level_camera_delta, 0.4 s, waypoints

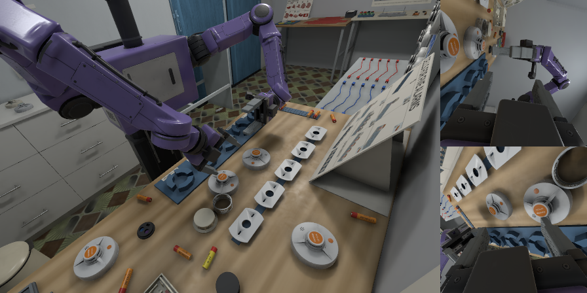R -37 380 427, 44 80 41, -70 59 -40, 94. L 46 344 549, -65 0 -76, 0 -100 0, 73. Base. Camera 485, -8 62 78, 99 13 0

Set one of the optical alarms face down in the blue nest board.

R500505498492502511500 L500500500500500500497 B500500500
